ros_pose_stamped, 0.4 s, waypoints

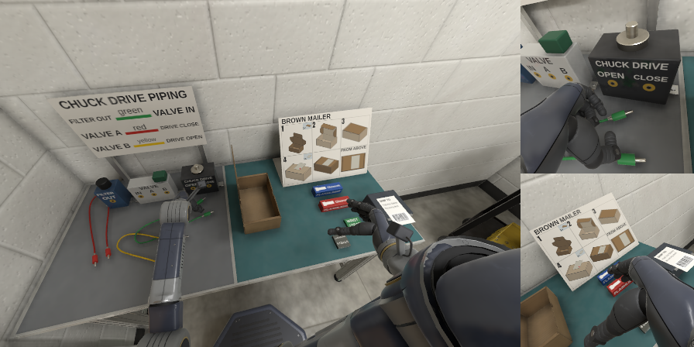R 313 -289 212, 64 47 -61, 60 -80 1, 96, tips 15 -12 123, 21 106 124, 4 106 125, -13 107 122, -28 104 102. L 558 149 34, 23 -32 -92, -80 -59 0, 15, tips 17 -26 106, 17 -68 108, 6 -43 74, -10 -40 66, -21 -39 60. Base. Camera 109 -16 674, 65 -14 -74, -20 -98 0
right_pose: {position: {x: 0.3133, y: -0.2893, z: 0.2124}, orientation: {x: -0.849, y: -0.286, z: -0.423, w: 0.134}}
right_gripper: {position: 0.0960}
right_thumb: {thumb_x: 0.0149, thumb_y: -0.0120, thumb_z: 0.1231}
right_index: {index_x: 0.0211, index_y: 0.1056, index_z: 0.1242}
right_middle: {middle_x: 0.0039, middle_y: 0.1063, middle_z: 0.1253}
right_ring: {ring_x: -0.0126, ring_y: 0.1067, ring_z: 0.1216}
right_little: {little_x: -0.0282, little_y: 0.1044, little_z: 0.1022}
left_pose: {position: {x: 0.5582, y: 0.1495, z: 0.0342}, orientation: {x: 0.875, y: -0.441, z: 0.177, w: 0.091}}
left_gripper: {position: 0.0152}
left_thumb: {thumb_x: 0.0172, thumb_y: -0.0255, thumb_z: 0.1061}
left_index: {index_x: 0.0170, index_y: -0.0681, index_z: 0.1080}
left_middle: {middle_x: 0.0061, middle_y: -0.0433, middle_z: 0.0744}
left_ring: {ring_x: -0.0097, ring_y: -0.0401, ring_z: 0.0665}
left_little: {little_x: -0.0214, little_y: -0.0390, little_z: 0.0599}
base: {forward: 0.0000, left: 0.0000, turn_left: 0.000}

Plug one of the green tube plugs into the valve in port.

right_pose: {position: {x: 0.3131, y: -0.2894, z: 0.2125}, orientation: {x: -0.849, y: -0.286, z: -0.423, w: 0.134}}
left_pose: {position: {x: 0.5749, y: 0.1623, z: 0.0340}, orientation: {x: 0.888, y: -0.414, z: 0.179, w: 0.086}}
left_gripper: {position: 0.0148}
left_thumb: {thumb_x: 0.0172, thumb_y: -0.0255, thumb_z: 0.1062}
left_index: {index_x: 0.0170, index_y: -0.0681, index_z: 0.1081}
left_middle: {middle_x: 0.0056, middle_y: -0.0434, middle_z: 0.0742}
left_ring: {ring_x: -0.0098, ring_y: -0.0402, ring_z: 0.0668}
left_little: {little_x: -0.0209, little_y: -0.0383, little_z: 0.0595}
base: {forward: -0.0001, left: 0.0002, turn_left: 0.000}
